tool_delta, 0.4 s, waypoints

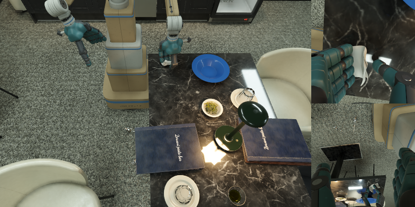R -339 749 799, 37 93 -4, 11 0 99, 156, tips 0 -96 181, 43 93 184, 14 93 184, -14 93 184, -43 93 184. L 111 861 825, 1 100 -3, 29 -4 -96, 44, tips 0 36 180, 43 -34 183, 14 -34 183, -14 -34 183, -43 -34 183. Camera 1630, 2 86 51, 100 -2 0

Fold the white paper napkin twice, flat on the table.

R500500500t500500500i500500500m500500500r500500500l500500500 L501504493507500499501t500501500i500500500m500500501r500500501l500500501
